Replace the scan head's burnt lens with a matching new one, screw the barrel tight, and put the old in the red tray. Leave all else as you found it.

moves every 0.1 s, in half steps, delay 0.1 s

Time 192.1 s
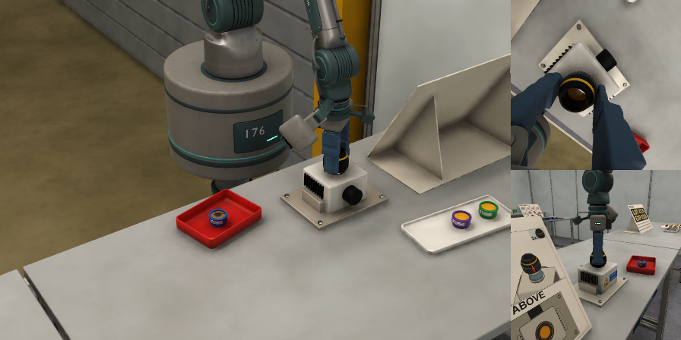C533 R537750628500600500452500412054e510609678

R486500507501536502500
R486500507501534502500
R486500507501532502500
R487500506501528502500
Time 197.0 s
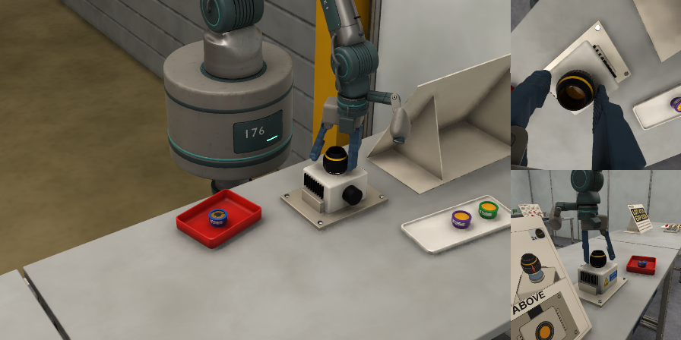C533 R547750631500600500595500468068e515610680

R502498512500464500500
R499498511500464500500
R499498511500466500500
R500498513500466500500
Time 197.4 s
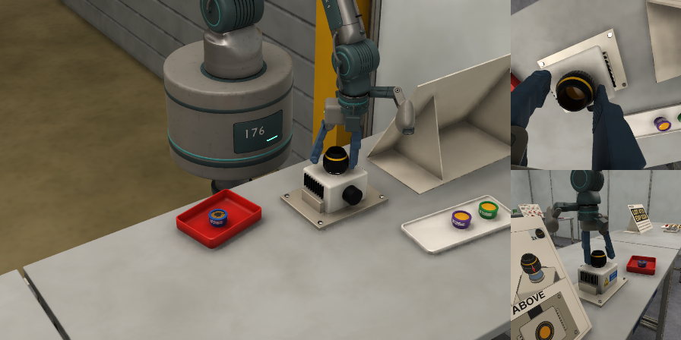C533 R548750633500600500600500498068e516610681

R498496513500464500500
R496496512500464500500
R495498510500466500500
R495500510502466499496
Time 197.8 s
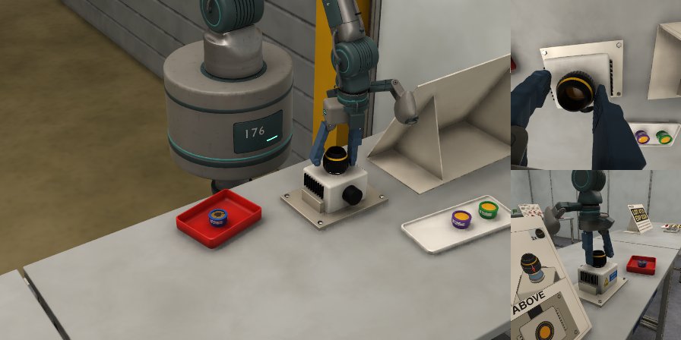C533 R547750636500600500597500525068e516609682

R494498508502472499500
R493498504500482500491
R492498503500490500500
hold
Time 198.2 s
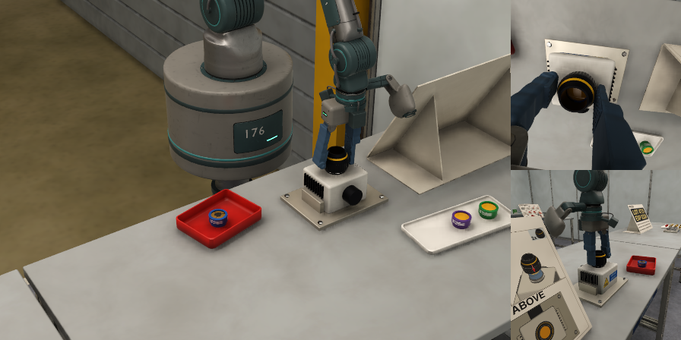C533 R547750637500600500592500540059e515608683

hold
hold
R496498501500502500460
R496498501500502500460
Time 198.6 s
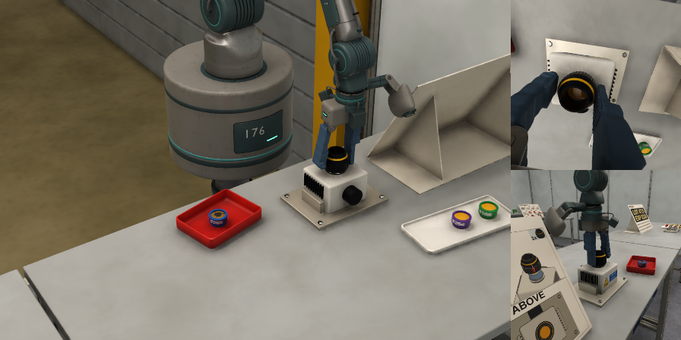C533 R547750637500600500591500540056e515608683

R496498501500500500490
R496498501500500500490
R496498501500502500490
hold
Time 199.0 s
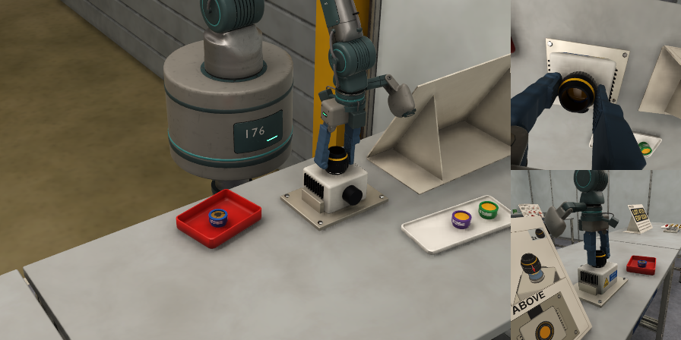C533 R546750637500600500591500541054e515608683

hold
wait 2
R496498499500508500500
R497498499500518500500
R496498495500526500500
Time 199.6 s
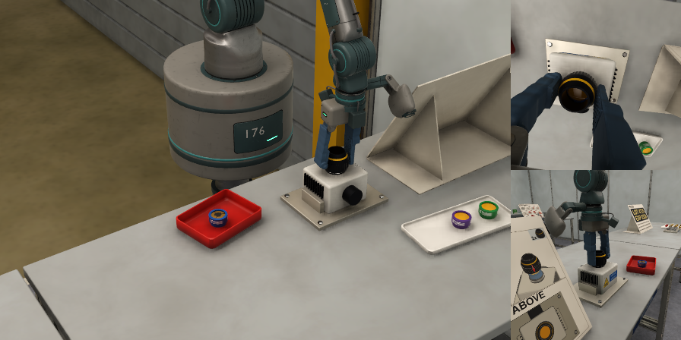C533 R547750636500600500592500538054e515608682

R498498494500534500500
R497498492500536500500
R497498492500538500500
R495498491500538500500
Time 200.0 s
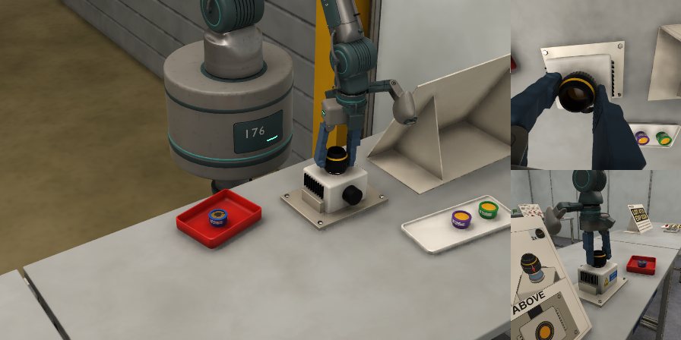C533 R547750635500600500599500517054e515609682

R495498491500536500500
R495498491500536500500
R493500492500538500500
R493500492500538500500
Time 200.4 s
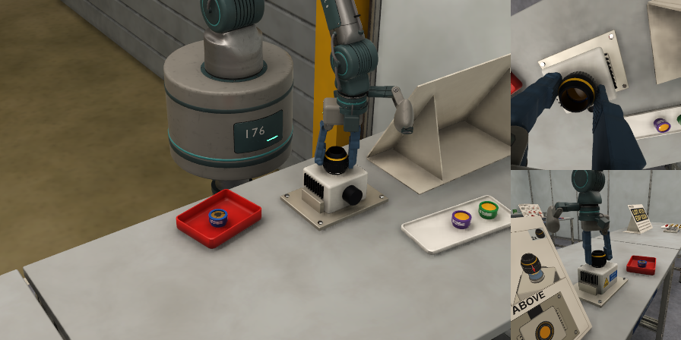C533 R547750633500600500599500489054e515610681

R493500492498536501500
R491500492498536501500
R491500492500536500500
R489500493500536500500
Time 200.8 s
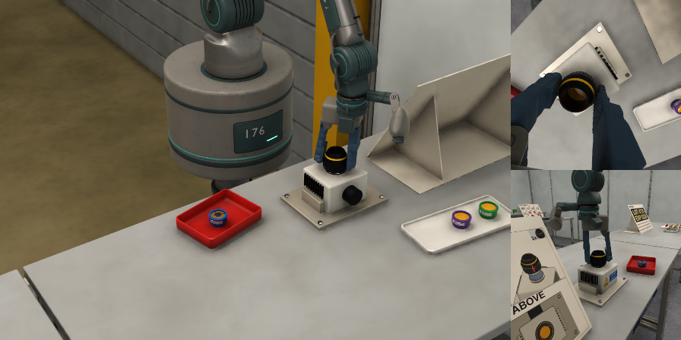C533 R547750631500600500593500462054e515610680

R489500493500536500500
R489500493500536500500
R487500494500536500500
R487500494500536500500
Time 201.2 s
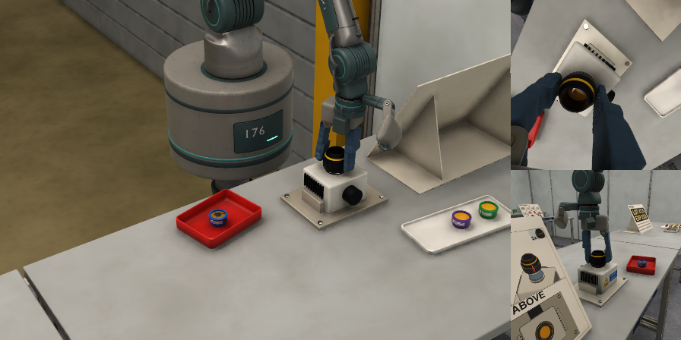C533 R546750630500600500579500439054e515610679

R485500494500536500500
R485500494500536500500
R485500494498536501500
R485500494498536501500
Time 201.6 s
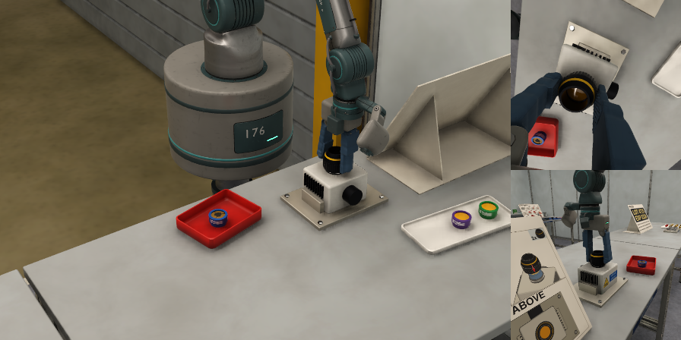C533 R544750628500600500556500417054e514611678

R484500497500536500500
R484500497500536500500
R484500497500534500500
R484500497500534500500
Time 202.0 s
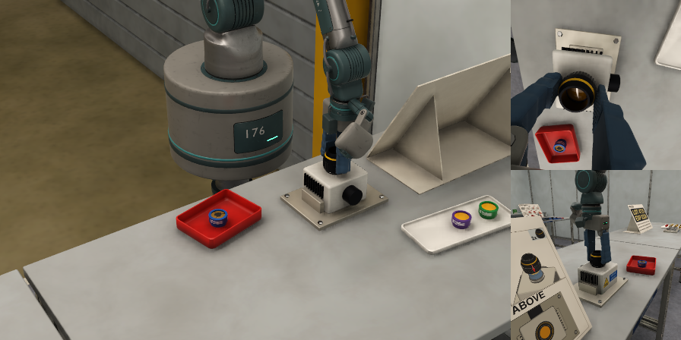C533 R543750627500600500535500406054e513610678

R483500500498536501500
R483500500498536501500
R483500500500534500500
R483500500501534502500
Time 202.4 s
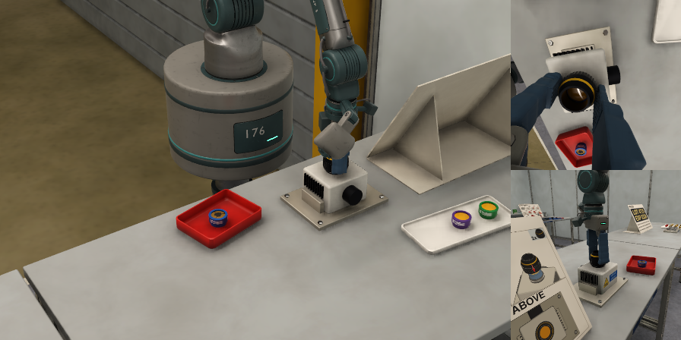C533 R541750627501600500508500400054e512610678

R482500502501536502500
R482500502500536500500
R482500504500534500500
R482500504501534502500
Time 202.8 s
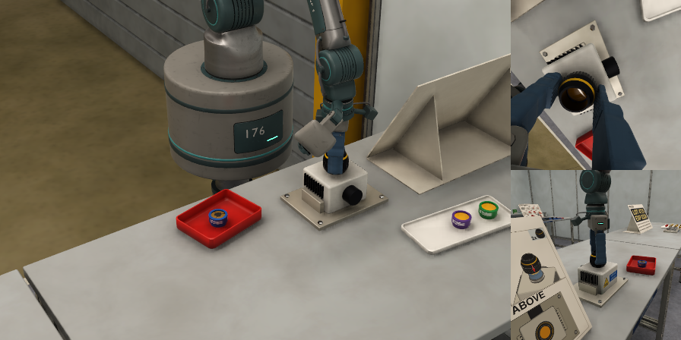C533 R539750627501600500481500402054e511610678

R482500504501536502500
R483500506501536502500
R483500506501534502500
R483500506501534502500
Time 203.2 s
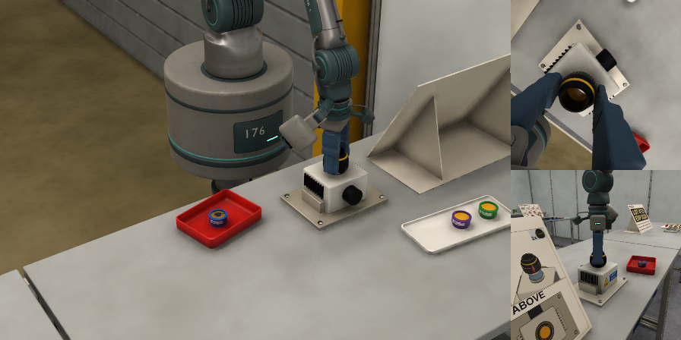C533 R537750627500600500455500411054e510609678

R484500508501536502500
R484500508501536502500
R484500508501534502500
R486500507501526502500
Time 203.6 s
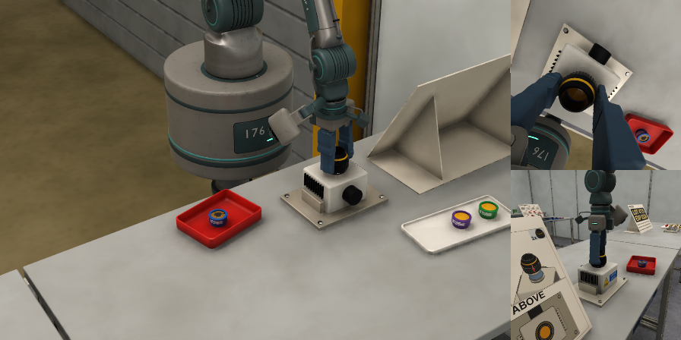C533 R536750628500600500432500426054e509609678

R487500506501518502500
R489500504501510502500
hold
hold
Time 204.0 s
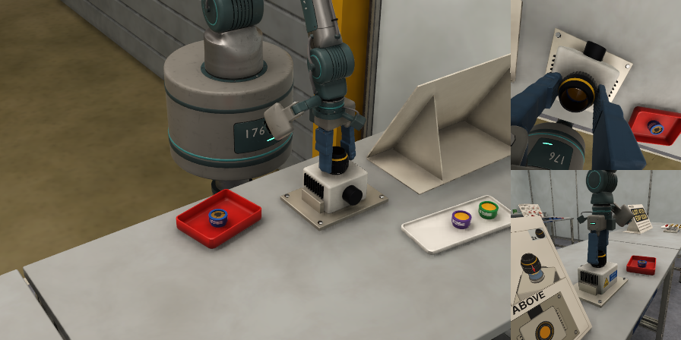C533 R535750629500600500422500438054e509608679

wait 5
R491498503500500500500
R490498501500500500515
R490496501500500500514
hold
R496498501
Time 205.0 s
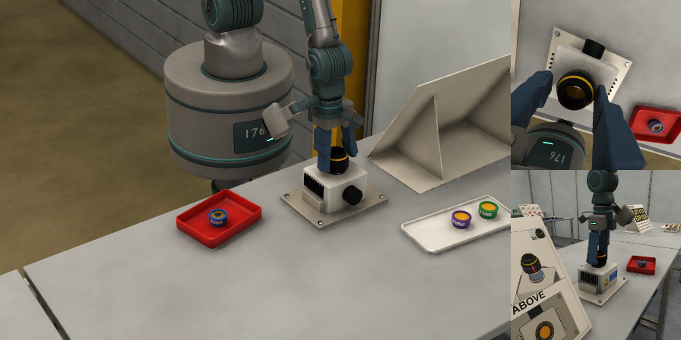C533 R534750629500600500422500438068e509608679

R501500502500498500500
R499498498500492500500
R499498496500484500500
R502498495500476500500
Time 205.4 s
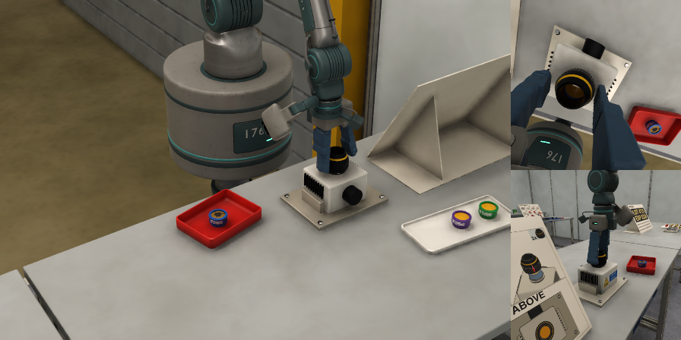C533 R534750629500600500424500435068e508608679

R504498494498468501500
R506498494498464501500
R507498496500464500500
R507498496500464500500
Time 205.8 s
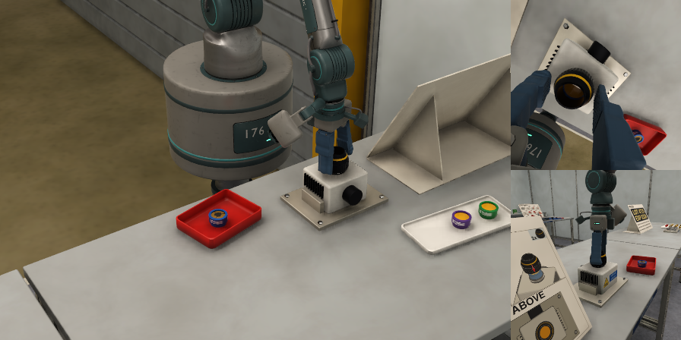C533 R535750627500600500443500418068e509609678

R507496496500464500500
R508496497500466500500
R509496497500466500500
R509498497500464500500
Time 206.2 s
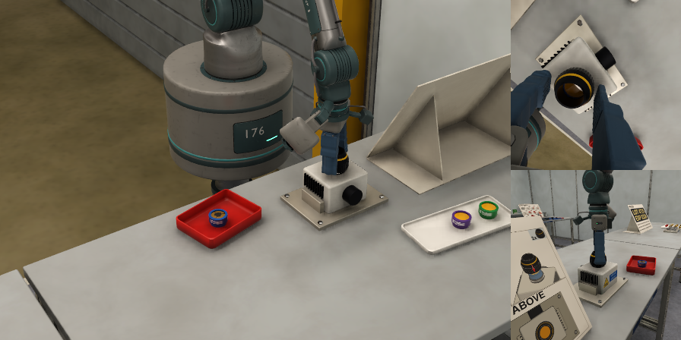C533 R537750626500600500467500406068e510610677

R508498499499464498500
R509498501499466498500
R509496501500466500500
R509498501500464500500
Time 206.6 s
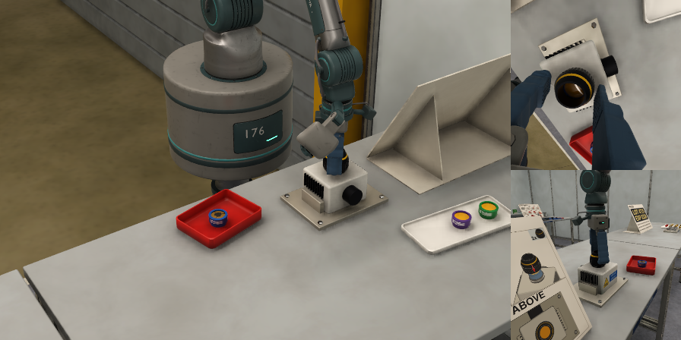C533 R539750625500600500497500400068e511610677

R509498501500464500500
R510498503500466500500
R510496505499466498500
R508498506499464498500
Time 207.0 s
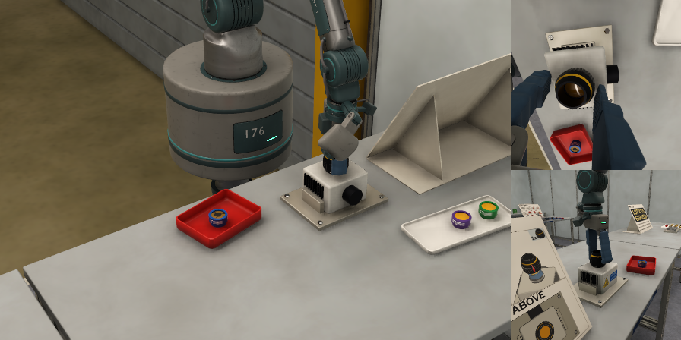C533 R541750626500600500521500402068e512611677

R508498506500464500500
R508498506500466500500
R508496506500466500500
R509498508500466500500
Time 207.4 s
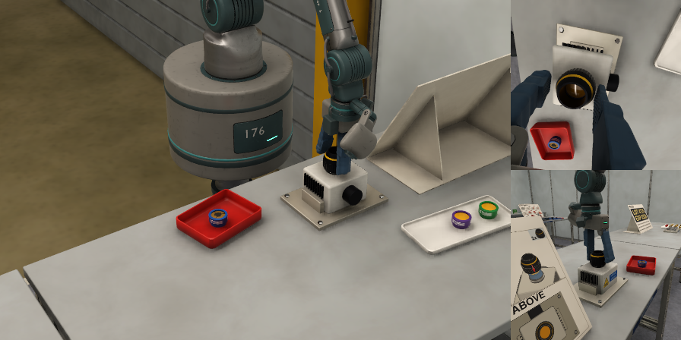C533 R543750627500600500550500413068e514611678

R509498508499464498500
R507498508499464498500
R505496509500466500500
R505496509500466500500
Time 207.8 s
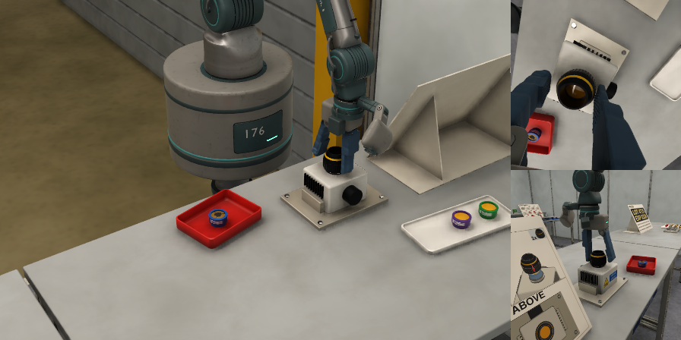C533 R545750628500600500569500428068e514611678

R505498509500464500500
R505498509500464500500
R505498509500466500500
R504498511500466500500
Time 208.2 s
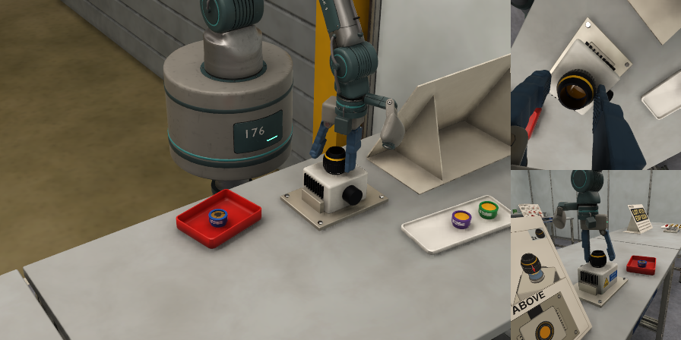C533 R546750629500600500586500449068e515610679

R504498511500464500500
R502496512500464500500
R502498512500466500500
R500498513499466498500
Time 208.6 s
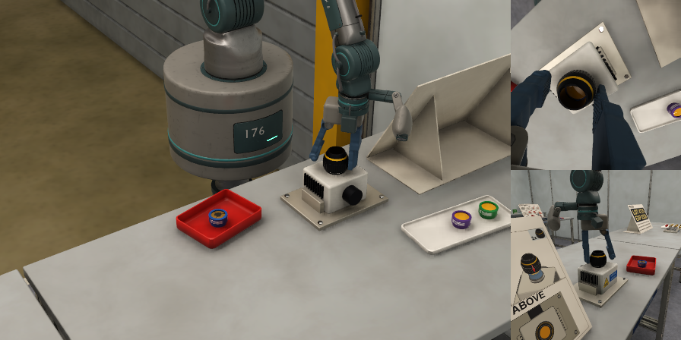C533 R547750632499600500597500474068e516610680

R499498511501464497500
R499496511502464499500
R499496511500466500500
R499498511500466500500
